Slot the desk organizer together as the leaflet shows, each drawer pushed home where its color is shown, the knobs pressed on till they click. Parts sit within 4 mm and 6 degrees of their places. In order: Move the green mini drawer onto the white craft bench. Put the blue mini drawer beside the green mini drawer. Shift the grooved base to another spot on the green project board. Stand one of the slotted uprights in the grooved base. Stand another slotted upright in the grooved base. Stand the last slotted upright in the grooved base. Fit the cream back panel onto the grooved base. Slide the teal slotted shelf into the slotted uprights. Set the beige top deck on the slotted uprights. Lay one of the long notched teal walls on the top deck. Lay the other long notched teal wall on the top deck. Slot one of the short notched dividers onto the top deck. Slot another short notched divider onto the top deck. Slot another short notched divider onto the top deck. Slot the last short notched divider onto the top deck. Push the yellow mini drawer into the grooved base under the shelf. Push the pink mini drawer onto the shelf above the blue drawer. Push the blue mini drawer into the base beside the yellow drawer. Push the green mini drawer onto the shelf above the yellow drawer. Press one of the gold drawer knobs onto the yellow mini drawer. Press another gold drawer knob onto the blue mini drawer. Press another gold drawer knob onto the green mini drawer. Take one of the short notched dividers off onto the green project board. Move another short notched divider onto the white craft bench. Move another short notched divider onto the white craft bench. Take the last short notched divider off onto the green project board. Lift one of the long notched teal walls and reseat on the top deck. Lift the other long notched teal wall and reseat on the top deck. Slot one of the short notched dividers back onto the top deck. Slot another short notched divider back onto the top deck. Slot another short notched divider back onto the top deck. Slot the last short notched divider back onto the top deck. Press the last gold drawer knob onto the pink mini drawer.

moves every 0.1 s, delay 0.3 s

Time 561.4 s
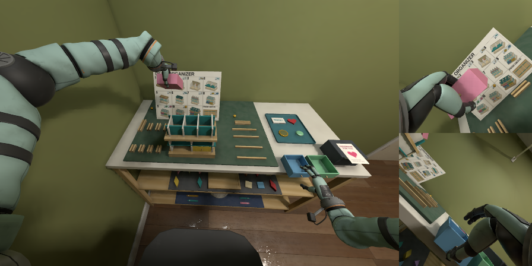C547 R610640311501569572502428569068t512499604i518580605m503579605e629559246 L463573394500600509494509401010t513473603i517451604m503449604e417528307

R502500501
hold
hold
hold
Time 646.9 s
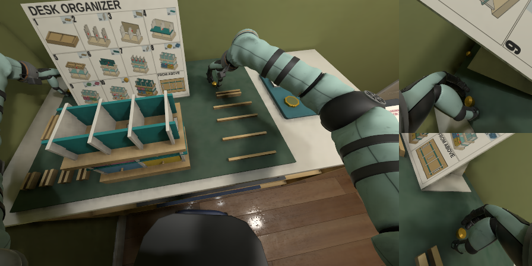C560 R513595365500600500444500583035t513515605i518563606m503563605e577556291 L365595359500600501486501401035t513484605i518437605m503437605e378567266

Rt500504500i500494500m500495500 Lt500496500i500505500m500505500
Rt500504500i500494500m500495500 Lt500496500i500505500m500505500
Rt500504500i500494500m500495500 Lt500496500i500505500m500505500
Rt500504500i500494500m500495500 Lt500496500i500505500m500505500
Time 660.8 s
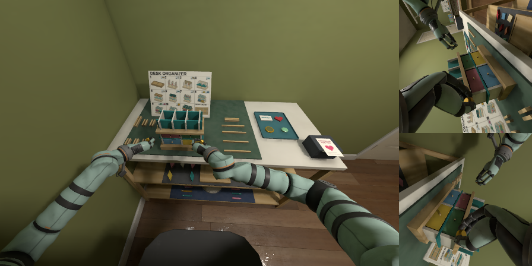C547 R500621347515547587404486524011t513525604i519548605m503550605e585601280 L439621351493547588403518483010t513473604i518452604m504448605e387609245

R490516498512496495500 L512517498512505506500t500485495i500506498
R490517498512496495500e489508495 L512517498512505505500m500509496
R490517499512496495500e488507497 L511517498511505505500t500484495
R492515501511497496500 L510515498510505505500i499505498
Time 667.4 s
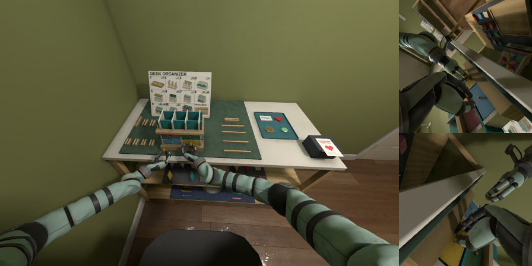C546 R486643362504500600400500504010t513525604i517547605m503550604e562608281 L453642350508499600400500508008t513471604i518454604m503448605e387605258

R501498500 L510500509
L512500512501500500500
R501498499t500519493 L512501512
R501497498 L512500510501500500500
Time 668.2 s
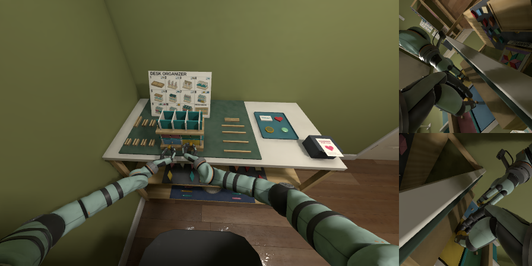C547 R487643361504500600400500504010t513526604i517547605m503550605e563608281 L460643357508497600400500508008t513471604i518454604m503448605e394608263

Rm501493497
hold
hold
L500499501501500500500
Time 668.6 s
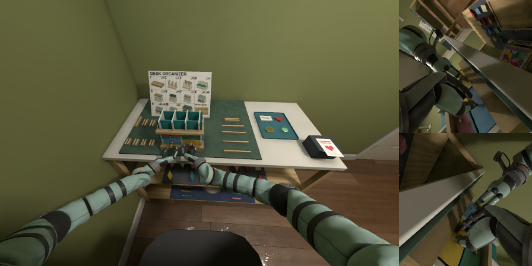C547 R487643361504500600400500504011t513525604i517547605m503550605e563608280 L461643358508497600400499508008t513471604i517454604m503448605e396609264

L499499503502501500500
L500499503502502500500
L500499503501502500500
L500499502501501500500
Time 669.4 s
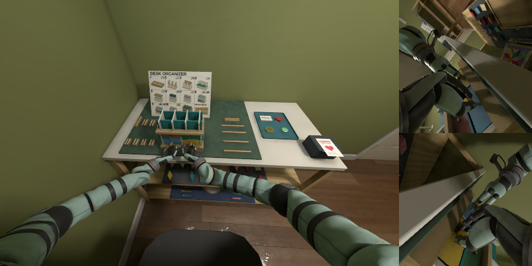C547 R487643361504500600400500504011t513525604i517547605m503550605e563608280 L461644360511494599401499511008t513471603i517454604m503448605e396607267

L502498500
L503498500
L503499500
hold
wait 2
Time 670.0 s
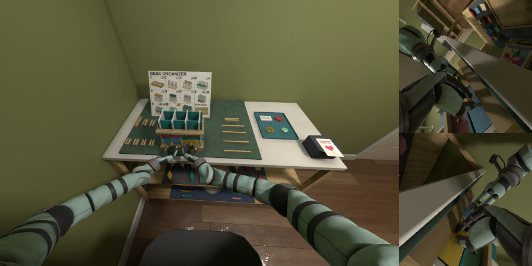C547 R487643361504500600400500504011t513525604i517547605m503550605e563608280 L461644361511494599401499511008t513471603i517454604m503448605e397608268

L500498499
hold
L501497500
L501498501
hold
L501498500
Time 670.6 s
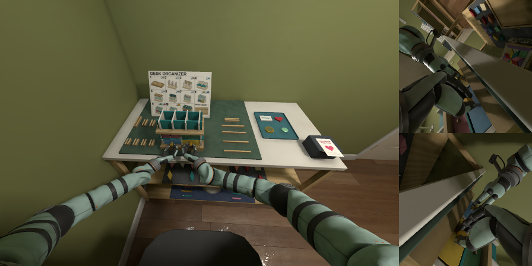C547 R487643361504500600400500504011t513525604i517547605m503550605e563608280 L461644361511494599401499511008t513471603i517454604m503448605e397608268

L501498501
hold
L501498501
hold
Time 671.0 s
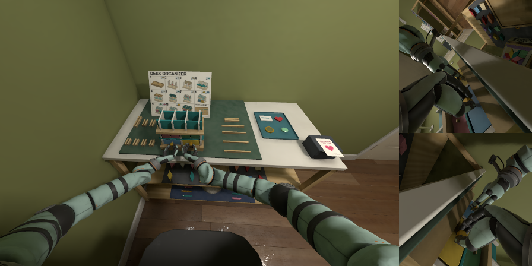C547 R487643361504500600400500504011t513525604i517547605m503550605e563608280 L461644361511494599401499511008t513471603i517454604m503448605e397608268

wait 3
L501499500
hold
L501498500
hold
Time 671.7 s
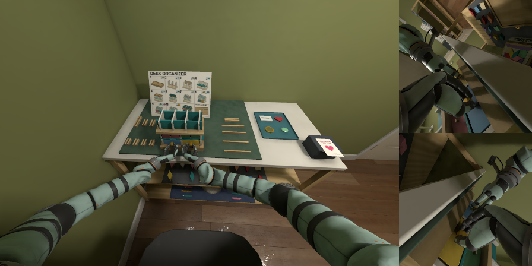C547 R487643361504500600400500504011t513525604i517547605m503550605e563608280 L462644362511494599401499511008t513471603i517454604m503448605e397607269

L501498500
L501498501
L500498501
hold
L501498501
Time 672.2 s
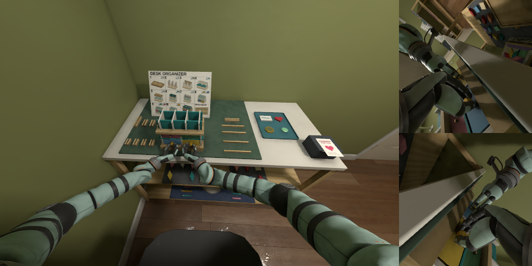C547 R487643361504500600400500504011t513525604i517547605m503550605e563608280 L462644363511494599401499511008t513471603i517454604m503448605e398607269

hold
L501499501
hold
L501498502
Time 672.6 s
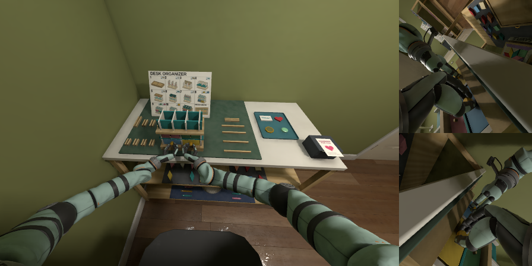C547 R487643361504500600400500504011t513525604i517547605m503550605e563608280 L462644363511494599401499511008t513471603i517454604m503448605e398607270

hold
hold
hold
R500499499 L500499500
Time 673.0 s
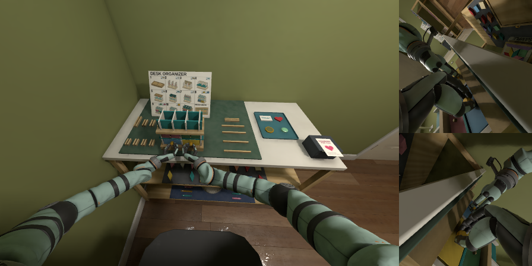C546 R487643361504500600400500504011t513525604i517547605m503550605e563608281 L462644364511494599401499511008t512471603i517454604m503448605e398607271

R500499498 L500499499
R501498497 L500498497
R501498497 L500498496
R501498497 L500498496
R500498497 L501498495t498484494i500503499
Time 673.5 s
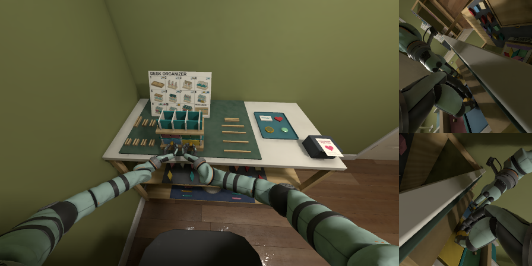C547 R487643361504500600400500504011t513525604i517547605m503550605e563608280 L461644363511494599401499511008t512471603i517454604m503448605e398607270

hold
R501498498
hold
hold
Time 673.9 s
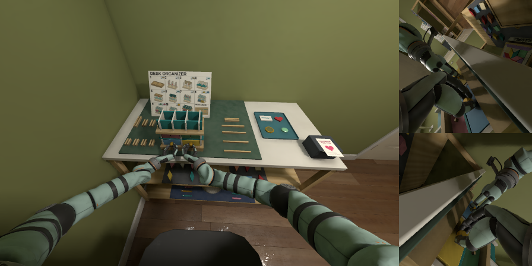C547 R487643360504500600400500504011t513525604i517547605m503550605e564608280 L461644362511494599401499511008t512471603i517454604m503448605e397607269

R501498500 L500498500
R501499501 L500498501
R501499501 L501498501
R501498501 L502498501
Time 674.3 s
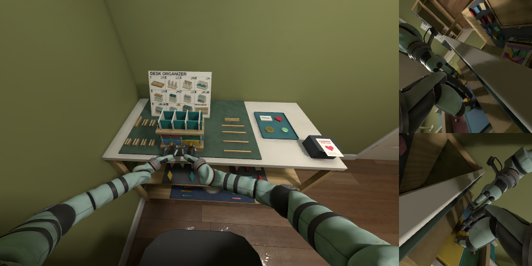C547 R487643360504500600400500504011t513525604i517547605m503550605e564608280 L461644362511494599401499511008t512472603i517454604m503448605e397608269

R502498501 L502498502
R502498501 L502498502
hold
hold
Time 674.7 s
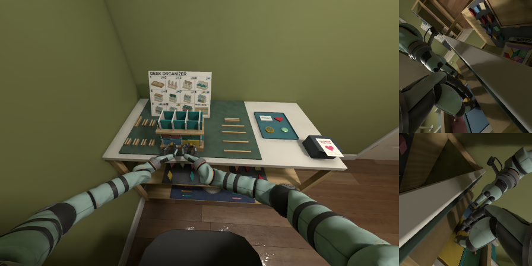C547 R487643361504500600400500504011t513525604i517547605m503550605e563608280 L461644363511494599401499511008t512472603i517454604m503448605e398607269

R501498500
R501498501
hold
hold
Ri500495498
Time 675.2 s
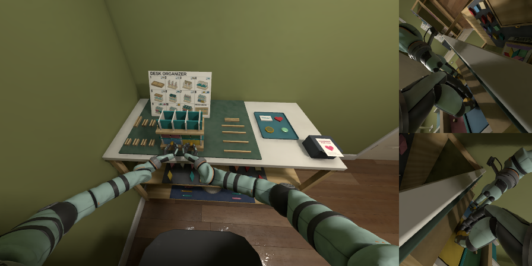C547 R487643361504500600400500504011t513525604i517547605m503550605e563608281 L462644363511494599401499511008t512472603i517454604m503448605e398607270

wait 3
Rt500510498i500496499m500495498 Lt499488496i500502499m501510495
Rt500503499i500499499m500498499 Lt500496499i500501500m500504499
Rt500499500i500501500m500501500 Lt500501500i500499500m500499500
Rt500499500i500501500m500501500 Lt500501500i500498500m500499500
Rt500498500i500502500m500502500 Lt500502500i500498500m500498500
Rt500498500i500503500m500503500 Lt500502500i500497500m500498500
Rt500494500i500508500m500507500 Lt500506500i500491501m500495500
Rt500491500i500513500m500510500 Lt500510500i500486501m501490500
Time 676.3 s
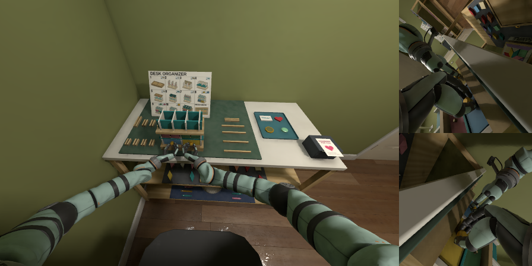C547 R487643362504500600400500504014t513523604i518548605m503552605e563608281 L462644363511494599401499511012t513474604i517453604m502446605e398607270

Rt500493500 Li500488501m501493500
Rt500497500i500507500m500505500 Lt500506501
Li500497500
hold
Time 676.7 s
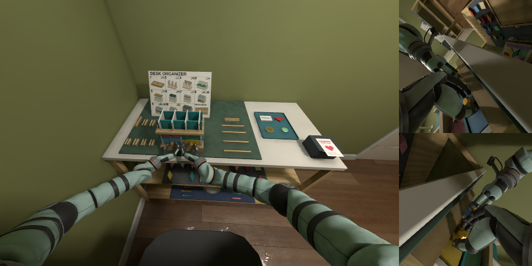C547 R487643362504500600400500504027t513518604i518556605m503558605e563608281 L462644363511494599401499511024t512479604i517444605m503440605e398607270

Li500499500
R501498495 L500498495
R501498490 L500497491
R502497483 L498496484
R503495477 L496496477
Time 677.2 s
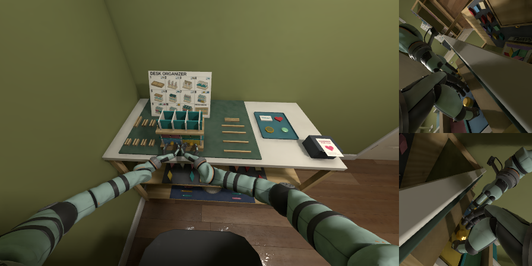C547 R487643361504500600400500504036t513515604i518563605m503563605e563608281 L462644363511494599401499511036t512485605i517437605m503437605e398607270

R505492474 L495493474
R506490475 L495490475e485496483
R505491480 L495490481e487495488
R504492486 L496492488e492496491
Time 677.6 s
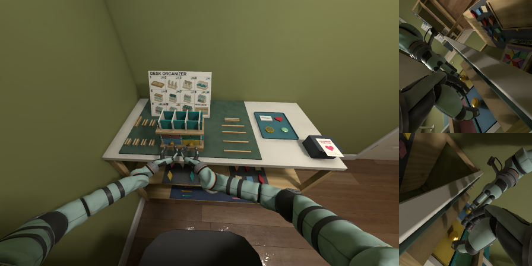C547 R488642354504500600400500504036t513515604i518563605m503563605e567610277 L460643355510494599401499510036t512485605i518437605m503437605e394608264

R502495493 L498495494e496498496
R501497498 Le499499499
hold
hold
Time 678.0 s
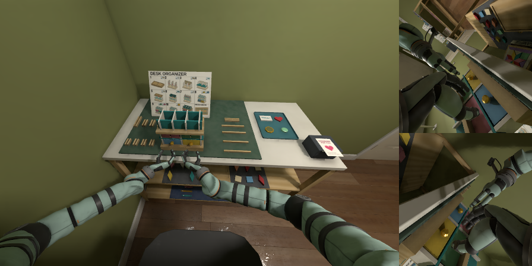C546 R489639346504500600400500504036t513515604i518563605m503563605e573612273 L457640349510494599401499510036t512485605i518437605m503437605e389607258

R503498498499501500500
R506497497498502501500
R511496496497505501500
R516496495495508501500
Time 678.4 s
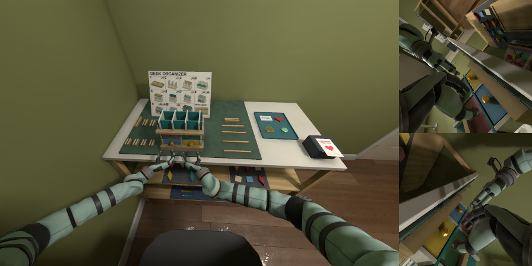C547 R489639346504500600400500504036t513515604i518563605m503563605e574612273 L457640348511494599401499511036t512485605i518437605m503437605e388606257

R521494493493510502500e510503491
R524493493492512503500e511503490
R526492493491513502500
R528491492490514502500
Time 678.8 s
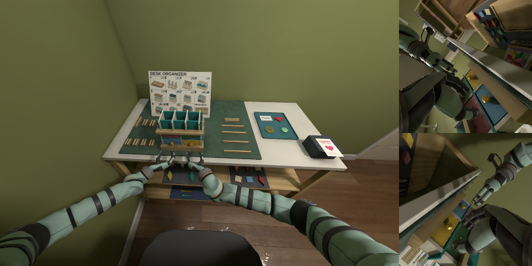C547 R495638344513507599401499513036t513515604i518563605m503563605e576613270 L457640348511494599401499511036t512485605i518437605m503437605e388606257

R529492491490514503500
R528492491491514503500
R528492491491515502500
R529492492491515503500
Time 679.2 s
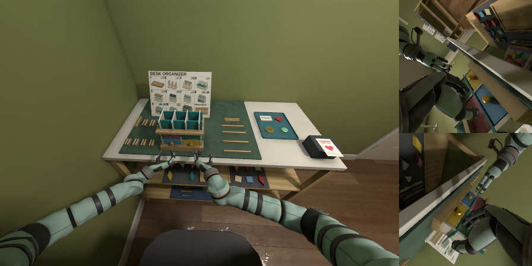C546 R507635341531522592405499532036t513515604i518563605m503563605e581615264 L457640349511494599401499511036t512485605i518437605m503437605e388606257

R529493492490514503500e502505487
R530494492490514503500
R532494492490514504500
R533494492490514505500
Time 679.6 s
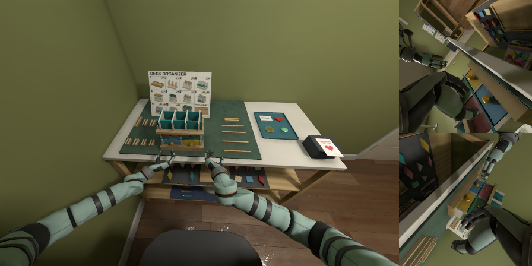C546 R520633337548537580414501551036t513515604i518563605m503563605e583618257 L457640349511494599401499511036t512485605i518437605m503437605e388606257

R533494492490513504500
R533495492490513504500
R533495492490514505500e497504490
R534495493490514505500
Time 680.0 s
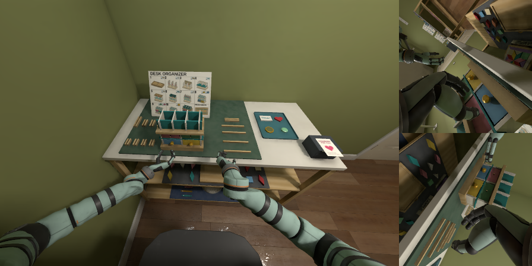C546 R534632333559552562426505567036t513515604i518563605m503563605e584620250 L457640349511494599401499511036t512485605i518437605m503437605e388606257

R536495492490514505500
R538495490491514506500
R539496488491513507500
R540498487491513507500
